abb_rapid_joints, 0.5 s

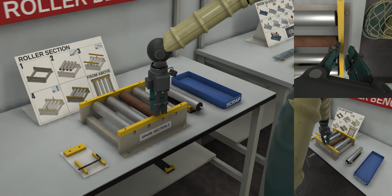R joints 148 -14 51 97 -21 -55 158, 553 289 131, 0 0 -100, -100 8 0, 24. Torso joints 505. Camera -442 853 783, 78 -41 -47, -46 -89 -1
MoveAbsJ [147.9,-13.6,51.3,96.7,-21.2,-54.5,157.9], vmax, fine, tool0;
g_MoveTo 24.3;
Set_torso [504.9];

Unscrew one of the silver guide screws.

MoveAbsJ [146.2,-13.6,51.7,96.9,-23.3,-53.7,159.5], vmax, fine, tool0;
